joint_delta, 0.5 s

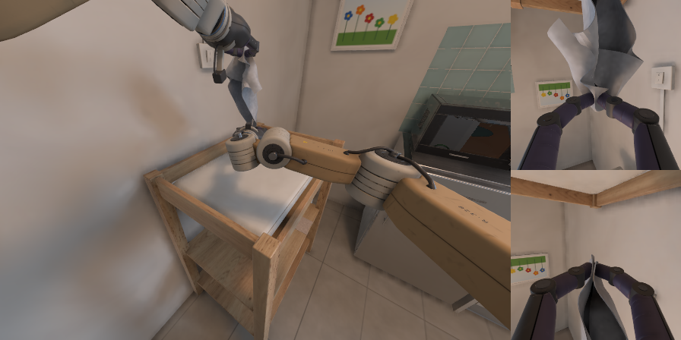R joints 91 6 -80 74 -24 -82 14, 679 -104 1103, 96 -23 -12, 24 97 0, 0, tips 0 -9 144, 0 4 143. L joints 133 -10 -89 44 -52 -10 35, 615 -75 1315, 88 -40 -26, 42 91 1, 0, tips 0 9 145, 0 -8 146. Torso joints 416. Head -10 33. Camera 119 -16 1304, 82 -15 -55, -17 -98 0

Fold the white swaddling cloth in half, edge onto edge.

Rt500513494i500484492 Lt500493497i500510496
